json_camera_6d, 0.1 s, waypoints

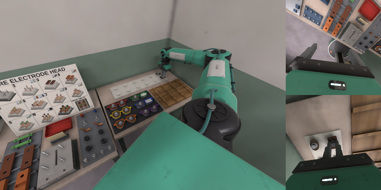R 180 -175 937, 1 70 72, 49 62 -61, 14. L -485 199 211, 0 70 71, 65 -54 53, 110. Base. Head -49 45. Camera 582, 0 -70 -71
{"right": {"position": [0.180, -0.175, 0.937], "rotation": [0.874, -0.353, 0.335, 0.487, 0.624, -0.612], "gripper": 0.014}, "left": {"position": [-0.485, 0.199, 0.211], "rotation": [-0.759, -0.464, 0.456, 0.651, -0.541, 0.533], "gripper": 0.110}, "base": [0.000, 0.000, 0.000], "head": [-0.862, 0.793]}

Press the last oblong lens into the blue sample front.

{"right": {"position": [0.180, -0.185, 0.926], "rotation": [0.870, -0.359, 0.338, 0.492, 0.620, -0.611], "gripper": 0.000}, "left": {"position": [-0.485, 0.199, 0.211], "rotation": [-0.759, -0.465, 0.455, 0.651, -0.542, 0.532], "gripper": 0.110}, "base": [0.000, 0.000, 0.000], "head": [-0.858, 0.792]}
